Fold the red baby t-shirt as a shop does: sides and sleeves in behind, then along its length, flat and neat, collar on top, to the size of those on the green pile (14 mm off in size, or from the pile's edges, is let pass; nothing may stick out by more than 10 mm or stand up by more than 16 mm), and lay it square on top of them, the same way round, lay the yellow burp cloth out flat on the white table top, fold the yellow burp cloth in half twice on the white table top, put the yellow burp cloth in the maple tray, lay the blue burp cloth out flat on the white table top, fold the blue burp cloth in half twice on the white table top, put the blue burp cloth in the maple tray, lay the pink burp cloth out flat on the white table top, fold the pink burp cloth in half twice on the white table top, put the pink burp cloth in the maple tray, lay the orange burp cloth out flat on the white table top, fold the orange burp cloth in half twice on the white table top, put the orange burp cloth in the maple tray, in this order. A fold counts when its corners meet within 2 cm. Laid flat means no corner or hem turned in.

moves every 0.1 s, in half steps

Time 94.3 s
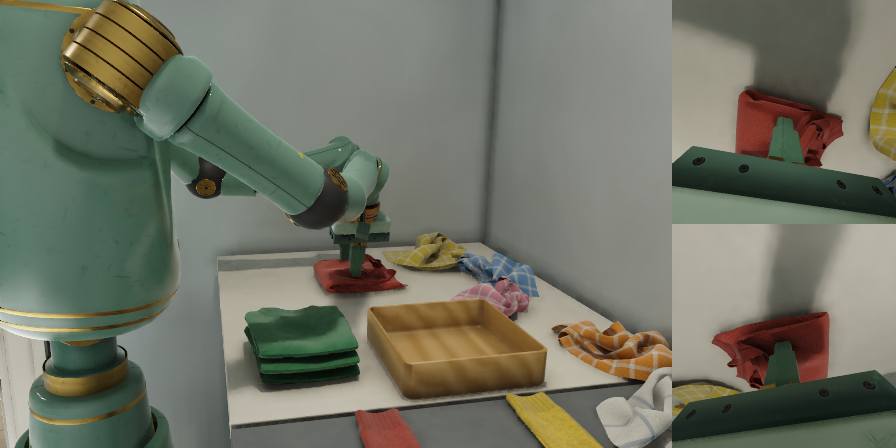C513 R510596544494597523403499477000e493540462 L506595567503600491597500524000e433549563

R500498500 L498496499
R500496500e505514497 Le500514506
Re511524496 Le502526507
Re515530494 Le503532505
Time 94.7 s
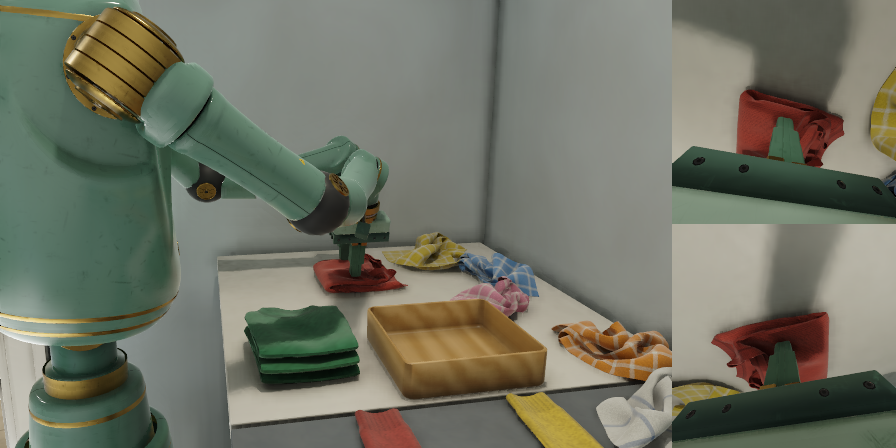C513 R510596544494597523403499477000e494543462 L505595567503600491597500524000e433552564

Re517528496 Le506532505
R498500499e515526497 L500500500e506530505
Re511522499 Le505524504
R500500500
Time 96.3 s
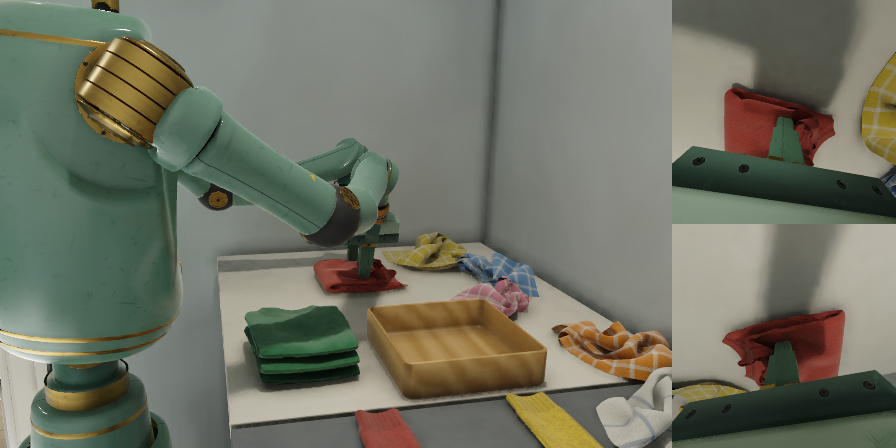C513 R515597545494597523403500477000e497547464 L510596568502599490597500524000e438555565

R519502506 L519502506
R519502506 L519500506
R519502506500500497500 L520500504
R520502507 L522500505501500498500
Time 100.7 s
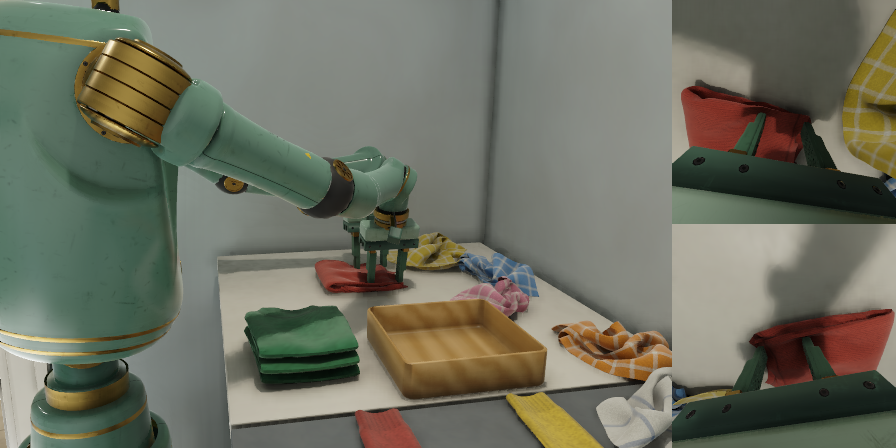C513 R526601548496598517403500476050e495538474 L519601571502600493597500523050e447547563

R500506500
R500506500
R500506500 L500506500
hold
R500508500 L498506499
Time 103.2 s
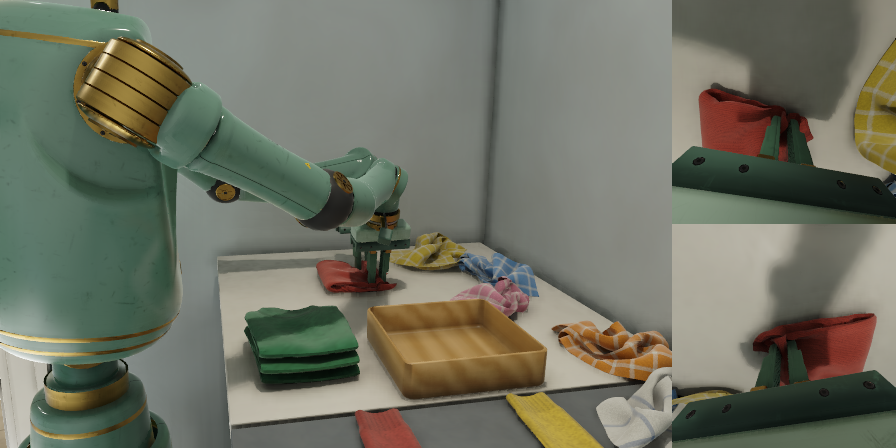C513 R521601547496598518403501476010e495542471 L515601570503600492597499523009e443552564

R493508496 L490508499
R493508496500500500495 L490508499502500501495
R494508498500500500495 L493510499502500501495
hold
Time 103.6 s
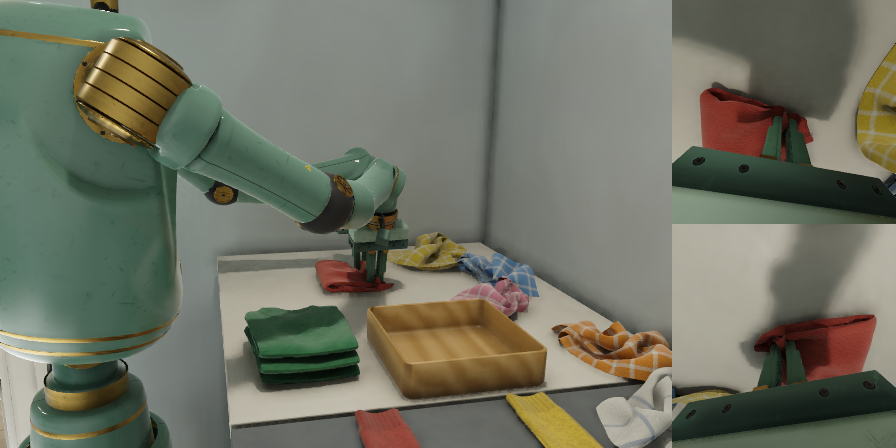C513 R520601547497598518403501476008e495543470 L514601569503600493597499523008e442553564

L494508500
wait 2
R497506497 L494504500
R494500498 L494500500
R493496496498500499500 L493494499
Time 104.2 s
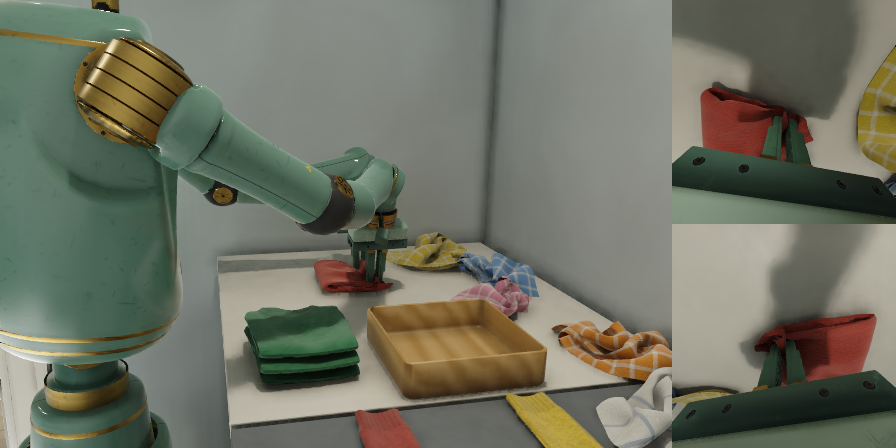C513 R520600546497598518403501476008e495544470 L514601569503600492597499524008e441553564

R493492496 L493490499500500500500
R493486496 L493486499
R494484498 L493484499501500498500
R494484498500502497500 L493484499
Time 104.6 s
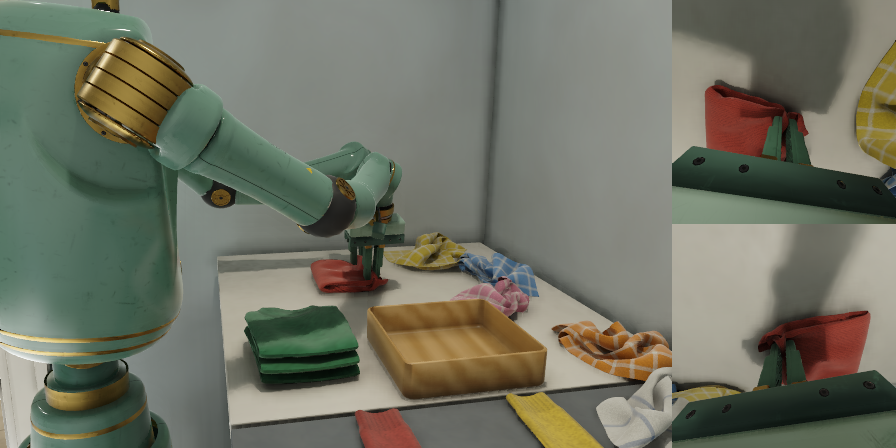C513 R519598546497598517403502476008e496544468 L512598569503600493597498524008e440554564

R494482498 L493484499
R494482498 L493482499500500497500
R496480499 L494480498
R494482498500500497500 L493482499
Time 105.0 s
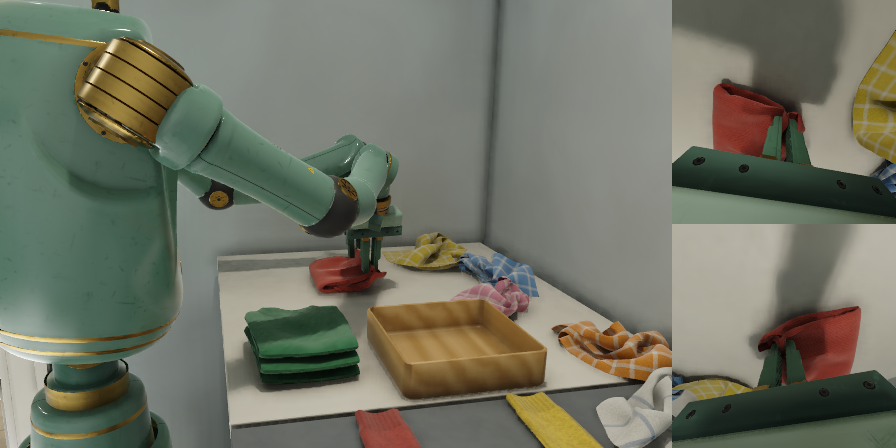C513 R518594546499598517403503477008e497544467 L511594569505600493597497524008e438555565

R494484498 L494484498
R494486498 L494486498501500498500
R496486499 L494486498
R496488499500500497500 L494488498
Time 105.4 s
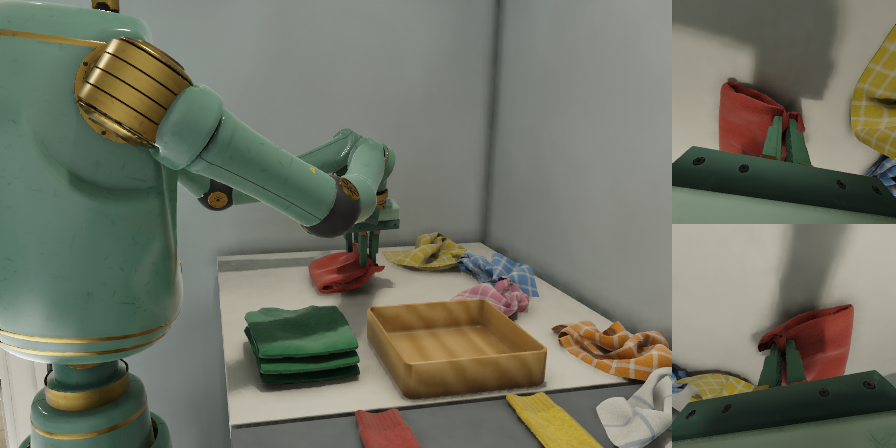C513 R517591545500598517403504477008e497544467 L510591569506600493597496524008e438556565

R496488499 L497490497
hold
hold
hold
hold
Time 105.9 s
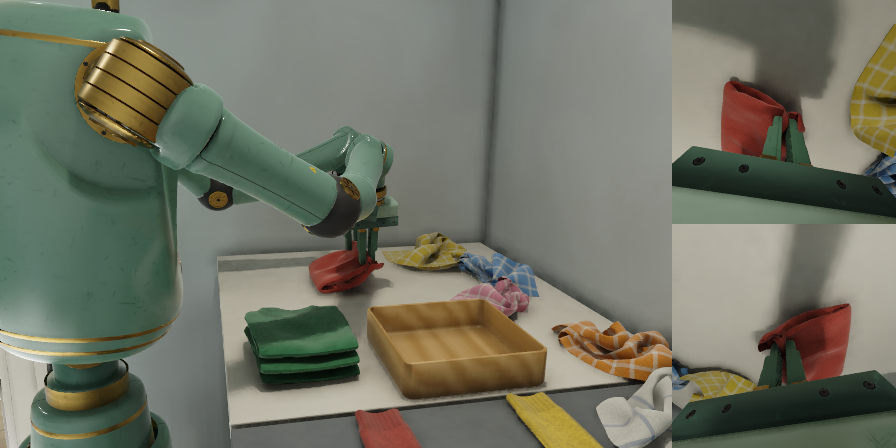C513 R516590545501598517403505477008e498544466 L510590568505600493597496524008e438556565

R494492498501500498500 L494490498500502497500
R488484495504500495500 L487482497501502493500
R485478493504502493500 L485480496501502493500
R484476494504502493500 L485478496501502493500e483512517
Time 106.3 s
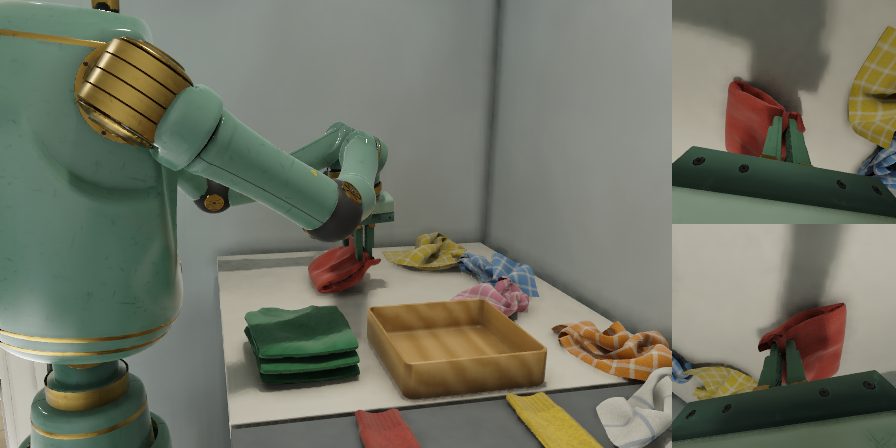C513 R514587545504598519403508478008e498545464 L508587568509599493597492523008e435558566

R485476493504500493500 L484474494502502491500e479506532
R485476493502500491500 L482474493501502490500e475498536
R484474491502502491500 L485472490501502490500e476492537
R481476489505504491500 L488474490501504490500e480490536
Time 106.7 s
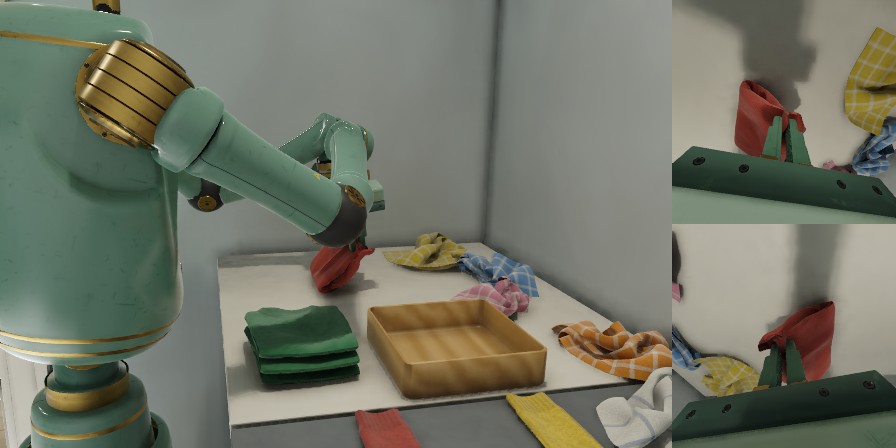C513 R511581543510597522403515479008e500546461 L504581566517598495596485521008e430558573

R485480487505504491500 L494478492499506492500e485490527
R486480486502508491500 L498478490499508492500e492492519
R486480483500512494500 L502478486501514493500
R488480480500516497500 L504480483501518496500
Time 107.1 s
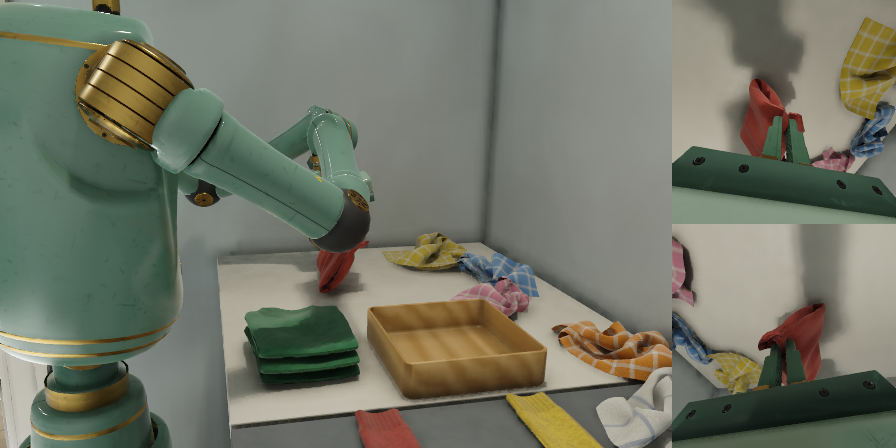C513 R507577540518596523403521485008e501547458 L504576564522597493597479515008e428556578

R491482474500518497500 L507480477500518497500
R492484469500518497500 L506482471500518497500
R492484467500518497500 L506486468500518497500
R492484467498516499500 L506488468500516497500
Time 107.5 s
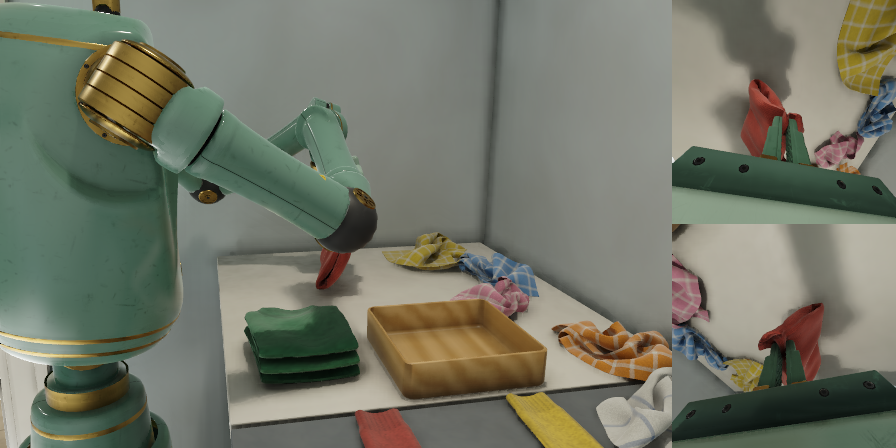C513 R505573534523595521403524498008e503546455 L505573558523597490597477501008e431555577

R494488466498516499500 L507488467500514497500
R495492469498514499500 L509490468500514497500
R498494472500512497500 L506492471500512497500
R500496479498510499500 L505496475501510498500
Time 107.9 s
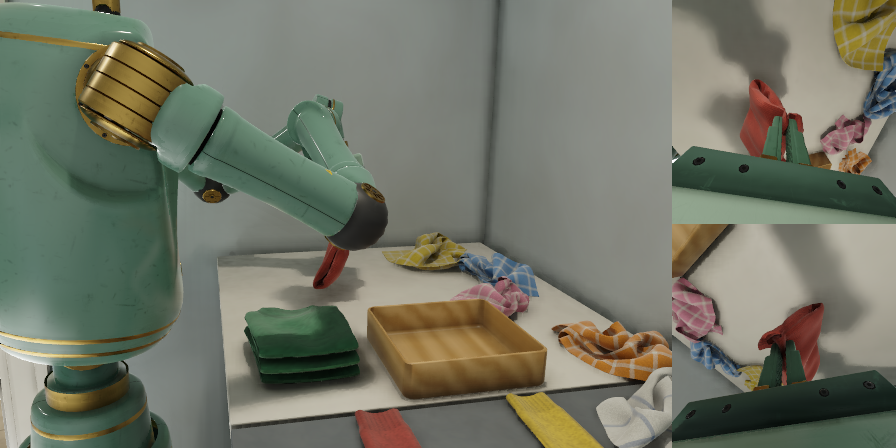C513 R504571527526595518404525508008e506544451 L507571551524596488597475492008e434554575

R499498486500506500500 L503498487
L500498497
Le498506493
hold
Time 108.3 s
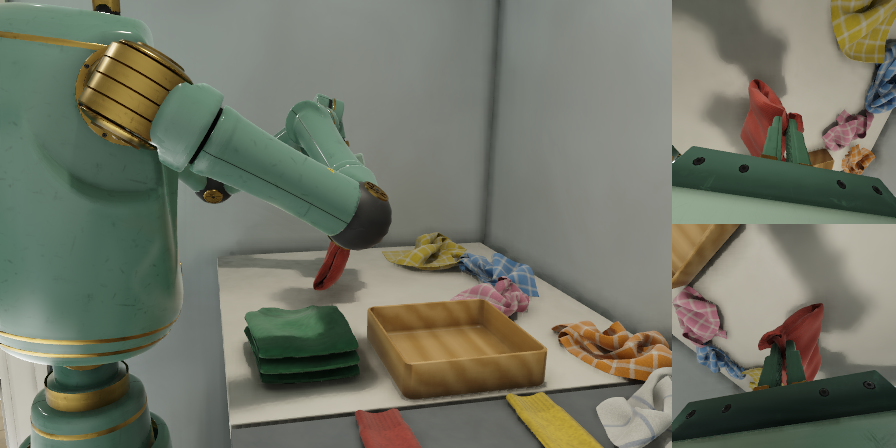C513 R504571525527595518404525511008e507543450 L507570550524596488596475489008e435554574

hold
L500500500500502500500
R500498500
R500496500 L498496499
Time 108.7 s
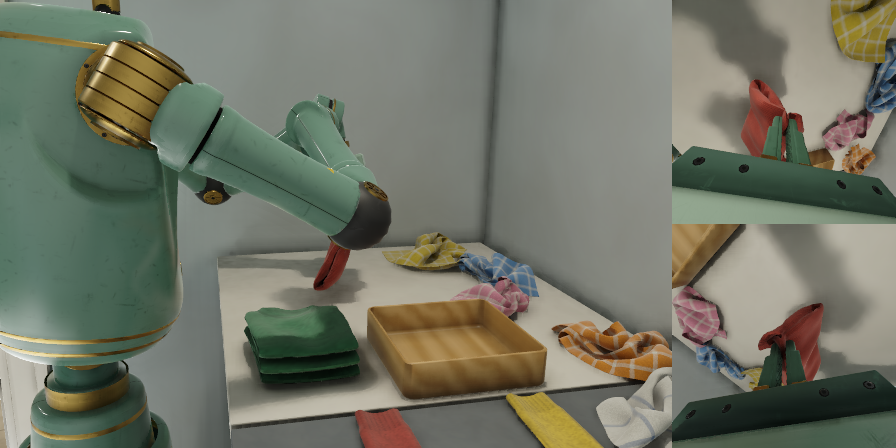C513 R504571525527595518404525511008e507543450 L508571550523596487596475489008e435554573

R500484500e519452496 L500486497e495460537
R500468500e532402490 L500470497501500498500e490414565
R500454500e527382489 L499454502e488392561
R497448497e518384491 L496448502e490394546
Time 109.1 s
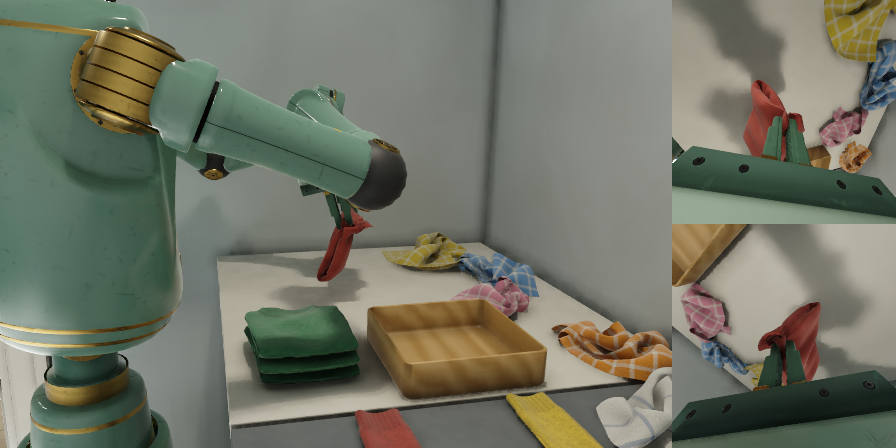C513 R505565525527595518404526511008e512526448 L508564549524596488596475489008e434539583

R498450499e511392493 L497448500e493400533
R501458498e504408495 L500458500e492414522
R501472498e498424496 L502472501e491428514
Re501448498 Le494452510
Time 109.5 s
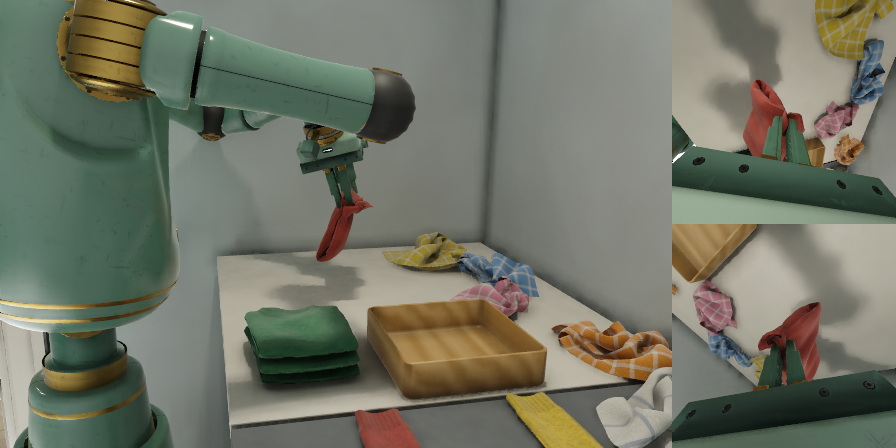C513 R505556525527595518404525511008e513505447 L508556549524596488596475489007e432519588

hold
hold
hold
hold
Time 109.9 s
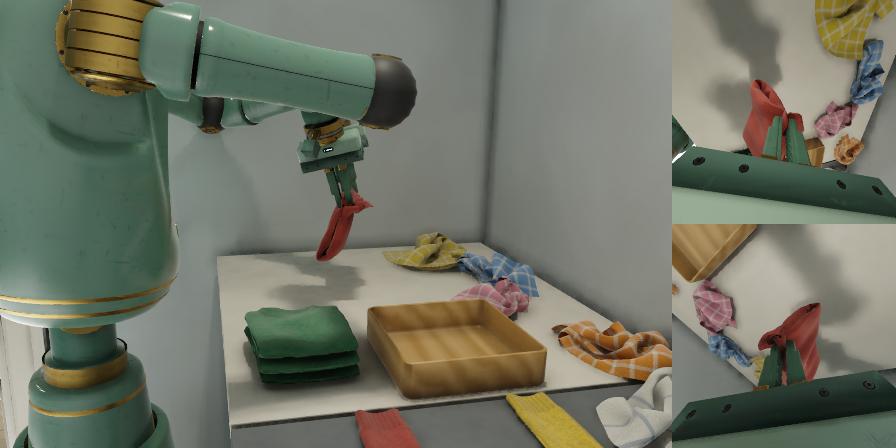C513 R505556525527595518404525511008e514503447 L508556550524596488596475489007e432517589

L497498500500500500500
hold
hold
hold
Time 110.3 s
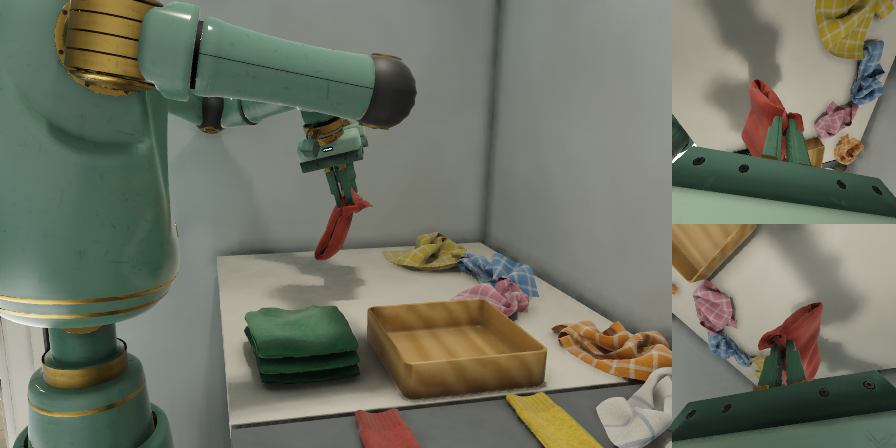C513 R505556525527595518404525511008e514503447 L508556550524596487596475489007e432517589

hold
hold
hold
hold
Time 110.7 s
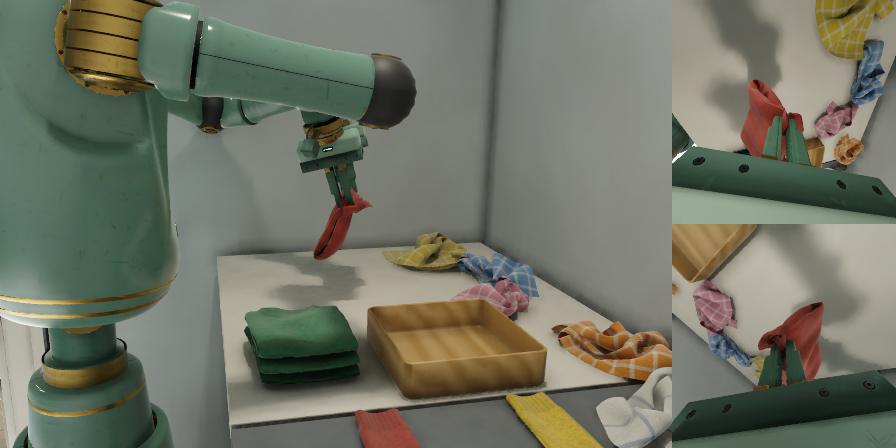C513 R505556525527595518404525511008e514503447 L507556550524596487596475489007e432517589

R496498492498506499500 L502498488498506499500
R494498482500512497500 L501498477500512497500
R492498475500516497500 L502498470500516497500
R490498471498518496500 L503498466498518496500
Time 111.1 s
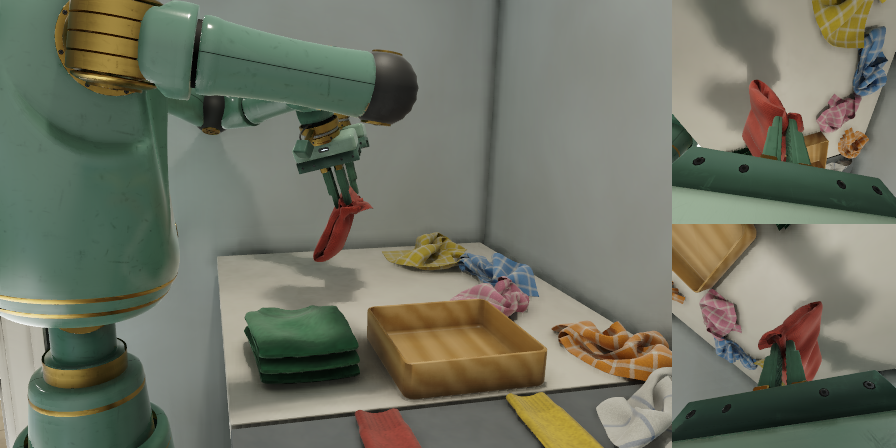C513 R504556522529594515405527518008e514501446 L508555546524596485595473482007e433518588

R489496470497518495500 L503498463498518496500
R489496467497520495500 L501498462500520494500
R489496467498522496500 L501498459500522494500
R490498465498522496500 L501498459497520495500
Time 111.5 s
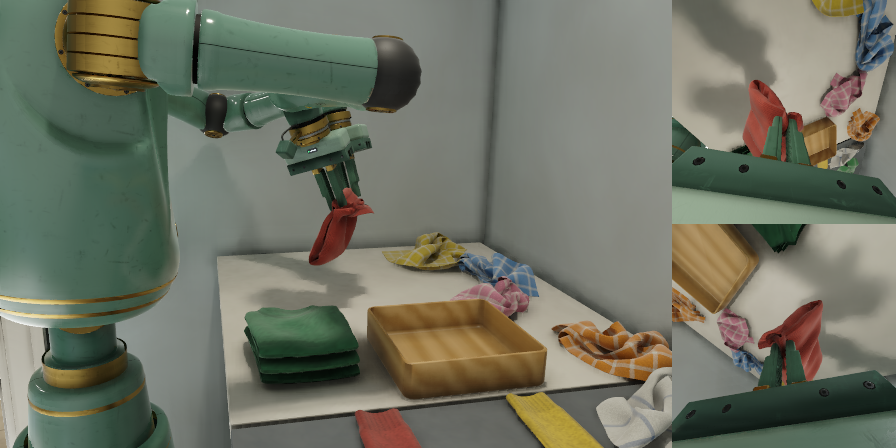C513 R502555516534593510409530529008e515497446 L509555538525595481591470471007e435519585

R490498468498520496500 L501496462497520495500
R490498471497518497500 L501496464498518496500
R489498475497516497500 L502496470500516497500
R491498479498512496500 L502498476500512497500
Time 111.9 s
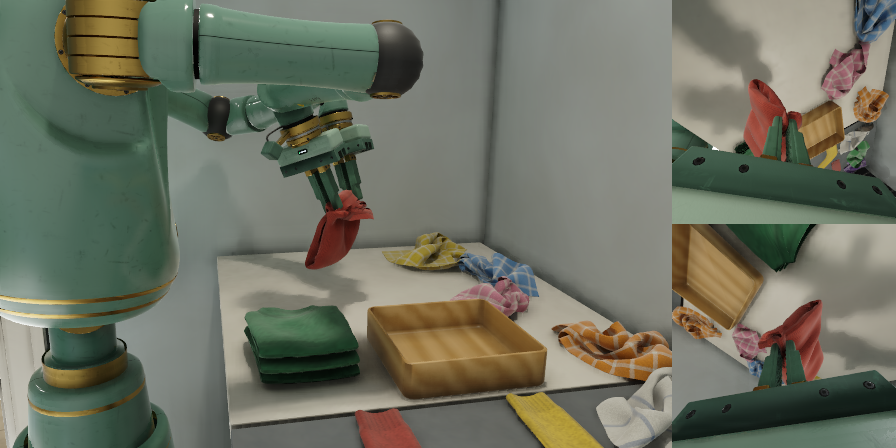C513 R499555509538592503416533543008e515493446 L509555529525594476584467457007e437521582

R496498489500508497500 L500498487500508497500
hold
hold
hold
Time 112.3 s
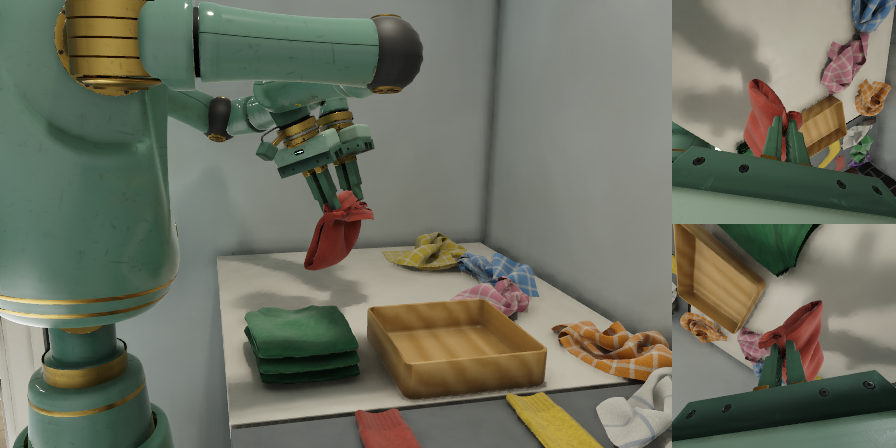C513 R499555507539592501418534545008e515491446 L509555528525594475582466455007e438521581

hold
hold
hold
B500501495
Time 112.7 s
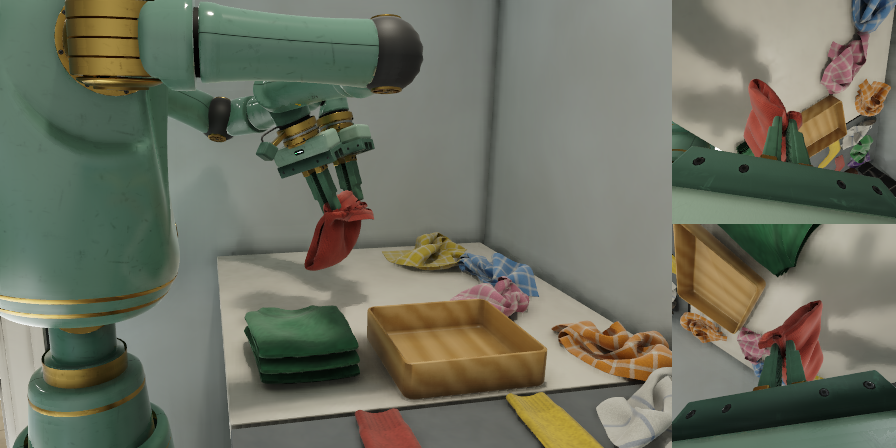C513 R499555507539592501418534545008e515491446 L509555528525594475582466455007e438521581

B499502487
B498504477
L498498499500500500500 B497506466
R498498499 B496508456
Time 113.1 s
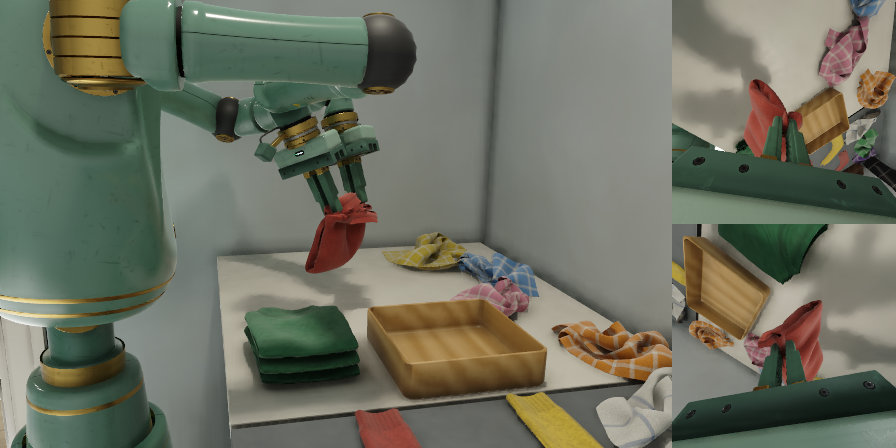C513 R499555503539592499420534549008e511491439 L511555523523594474580466451007e444521580

B496510448
B495511441
B495512434
B495513429
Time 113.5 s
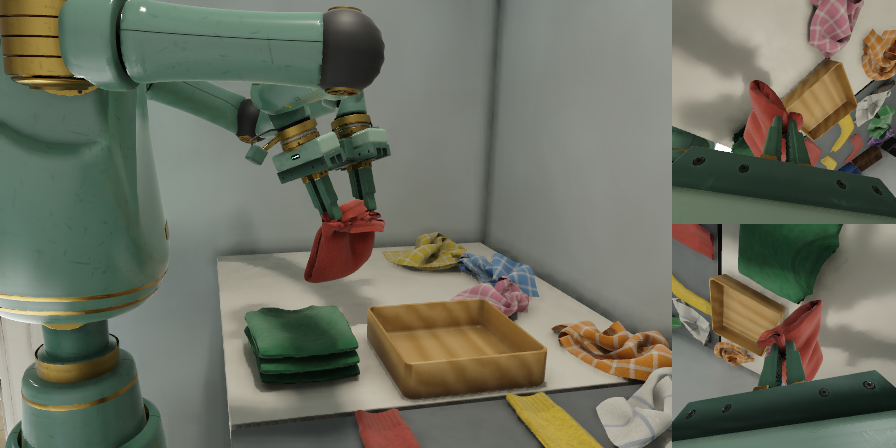C513 R499555487538592492431534564008e500491423 L514555504518594469569466436007e458521574

B494514425
B494515423
B494515422
B494514423
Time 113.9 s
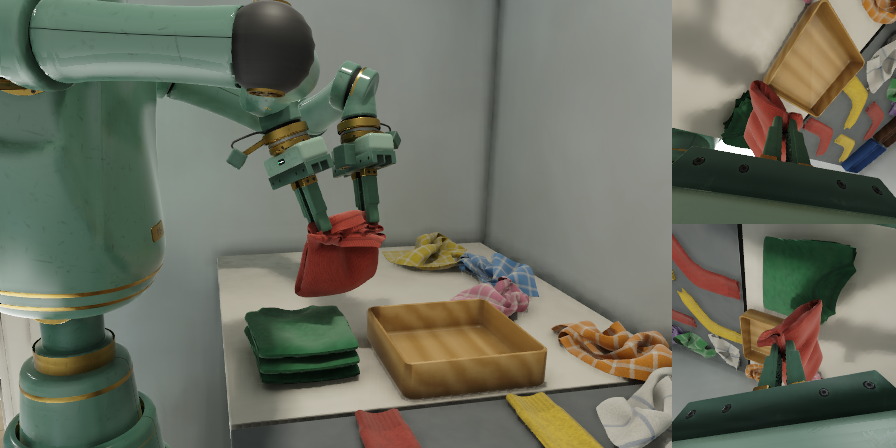C513 R494555468535592483448534578008e480491406 L513555482510594466552466422007e475521562

B494513426
B495513430
B495512436
B495511443
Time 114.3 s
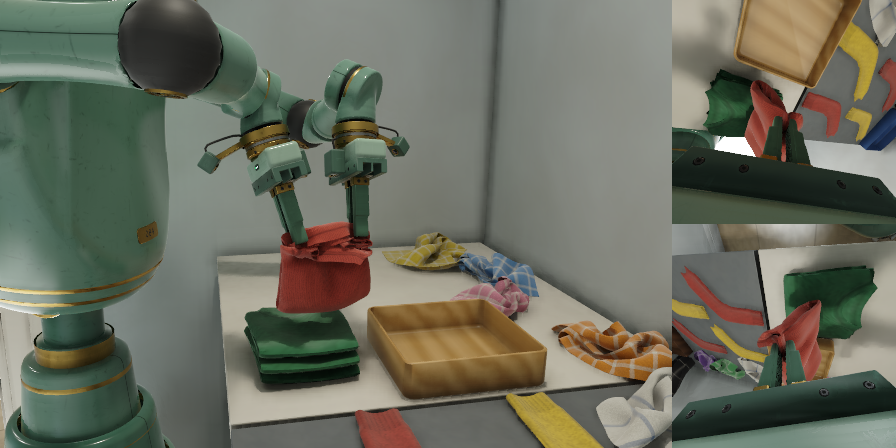C513 R487555454531592477464534587008e459491395 L508555463503594465536466413007e488521548

B496509450
B497507459
B497506469
B498504479
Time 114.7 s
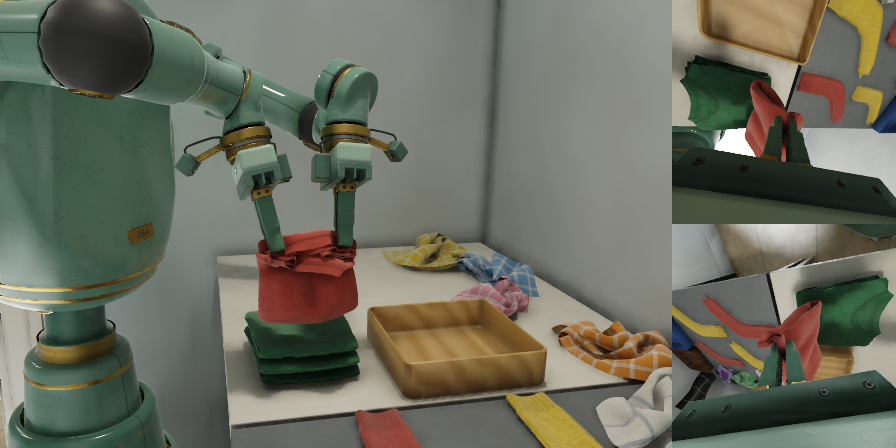C513 R480555443527592472478534591008e446491390 L502555450498594465522466409007e494521539

B499502490
hold
hold
hold
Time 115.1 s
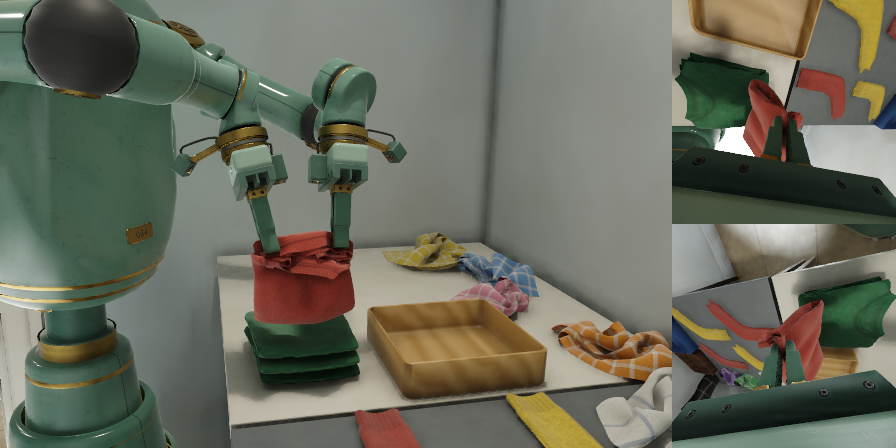C513 R479555443527592471480534592008e444491390 L501555448497594465521466408007e494521537

hold
hold
hold
hold
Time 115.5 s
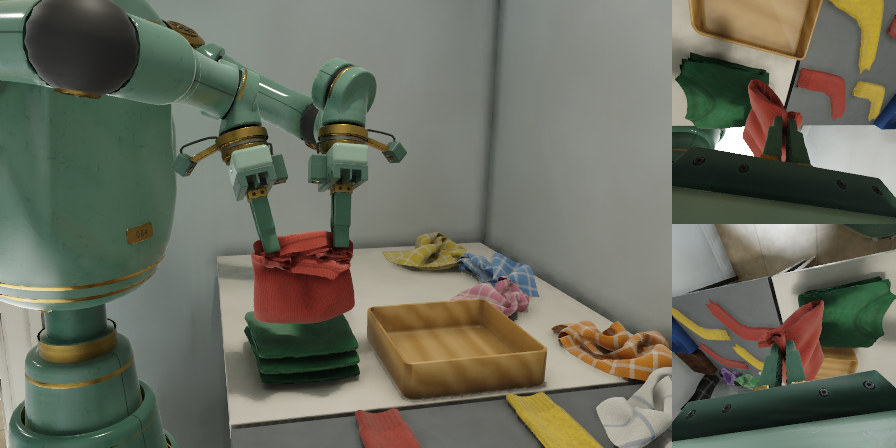C513 R479555443527592471480534592008e444491390 L501555449497594465521466408007e494521537

hold
hold
hold
hold
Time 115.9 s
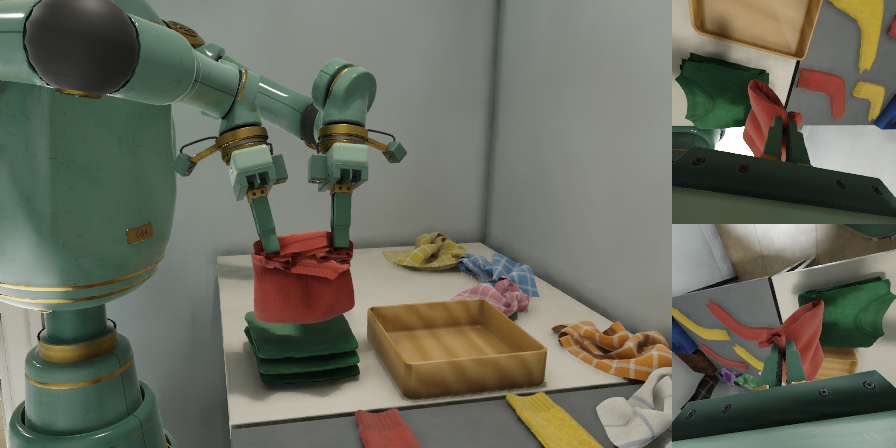C513 R479555443527592471480534592008e444491390 L501555449497594465521466408007e494521538

hold
hold
hold
hold
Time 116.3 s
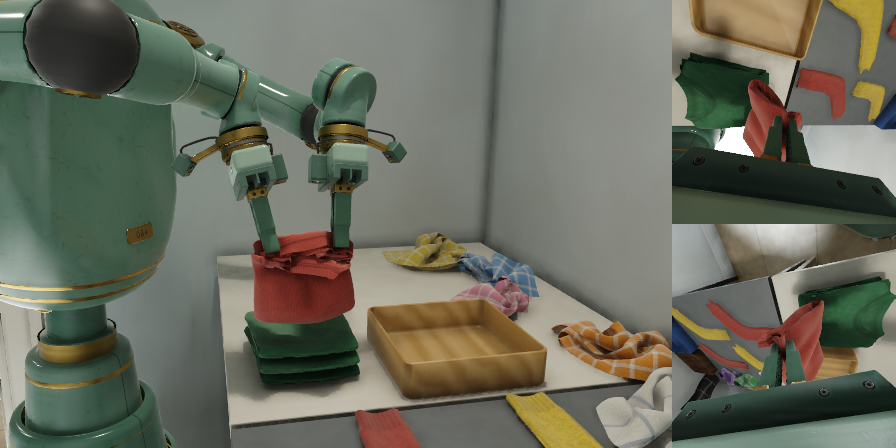C513 R479555443527592471480534592008e444491390 L501555449497594465521466408007e494521537

hold
hold
hold
hold
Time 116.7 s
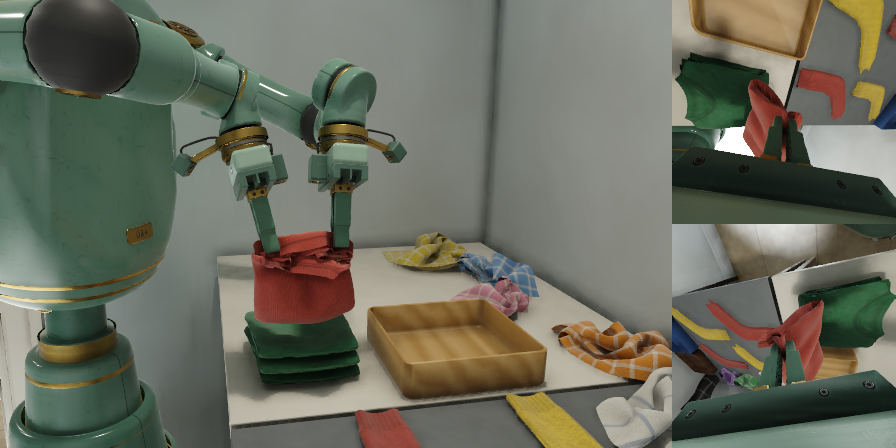C513 R479555443527592471480534592008e444491390 L501555449497594465521466408007e494521537

hold
hold
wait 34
R499500502494500498500 L500502500494500498500
R499502502490500497500 L500504500488500498500
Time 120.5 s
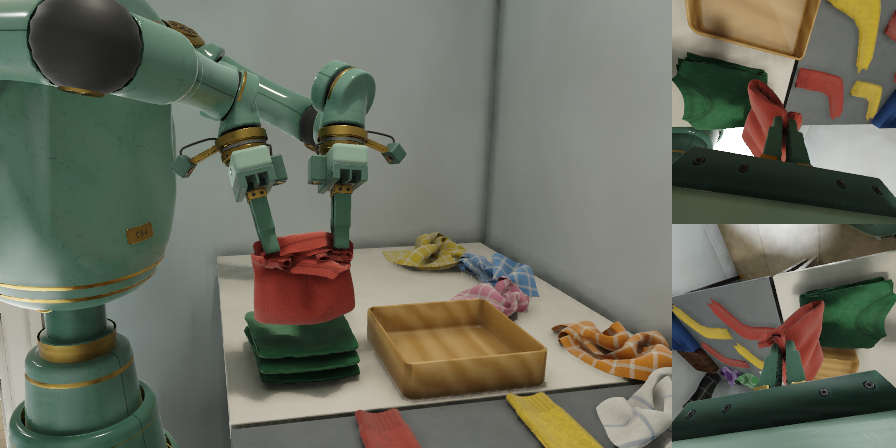C513 R479555443528591469480537591008e444491391 L502555448498593462521463409007e494522538

R499504504484502497500 L500504503484500497500
R497506503480502496500 L500506503481500494500
R497506503478500495500 L500508503480500493500
R500506503478500495500 L500508503478502495500
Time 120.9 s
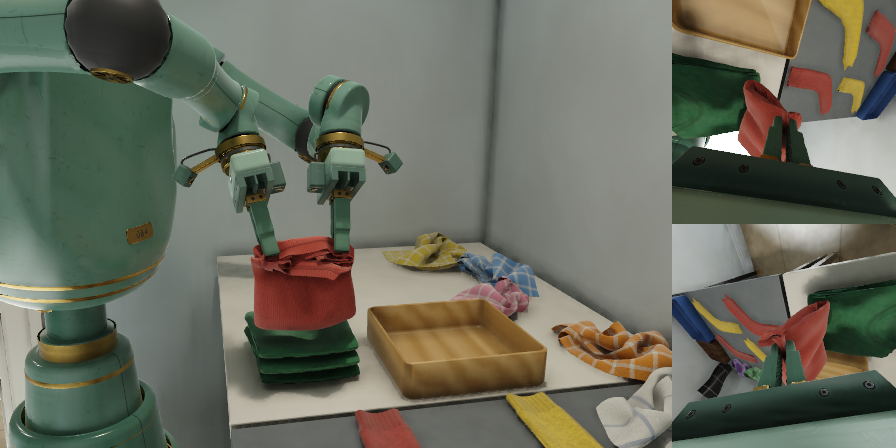C513 R479556443530584456481551584007e449488399 L502557449501586449519450416007e491528545

R500506503478500495500 L499508502477502493500
R499508502478500495500 L499510502477500493500
R499508502478502495500 L500510503478500495500
R497506503481502494500 L500508503480500496500
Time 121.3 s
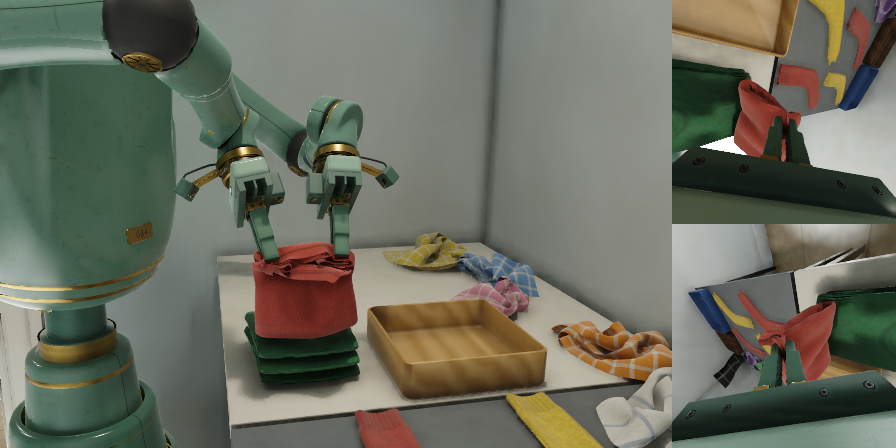C513 R479559444533575442484565575007e453485410 L502559449504577436517436425007e486535552

R497506503484500497500 L499508502483500496500
R497504503487500497500 L497506500485500496500
R499502502491500498500 L498504499491500498500
L500500500
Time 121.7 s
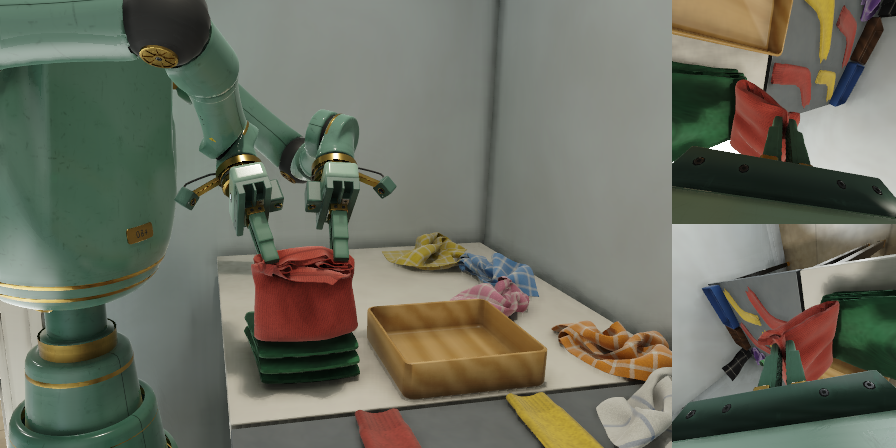C513 R479559444534569437485571569007e455484417 L502560449505571429515429431007e482539556

hold
hold
hold
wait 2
R499498492 L501498493
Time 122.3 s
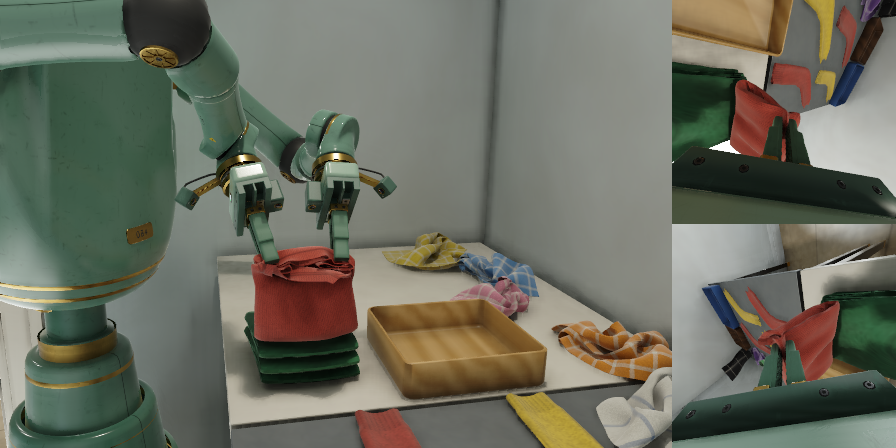C513 R479559444534569437485571569007e455484417 L502560449505571429515430431007e482539556

R500498484e496506481 L503498487
R501500483 L503500484
R503504484 L503500481
R504504485498500499500 L503502484498500499500
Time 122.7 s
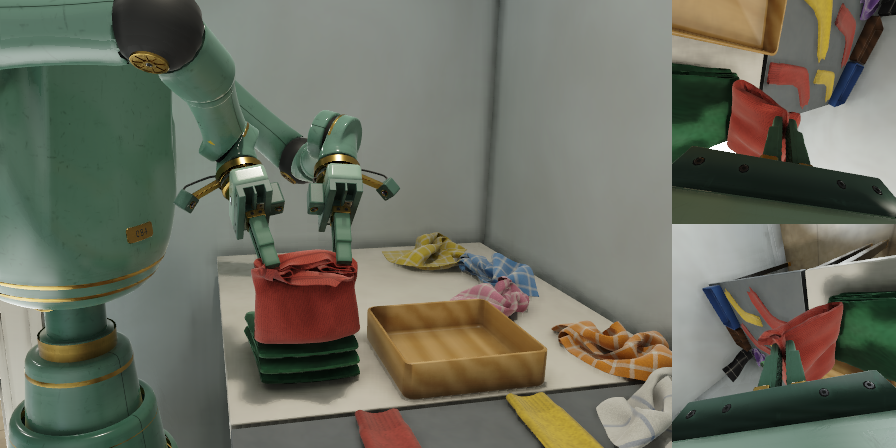C513 R479560440534569437485571569007e454485413 L503560445505571429515430431007e483539553

R504502485 L503502484
R502502486 L503502484
R500502487498500499500 L503502487497500500500
R501504490 L502502488
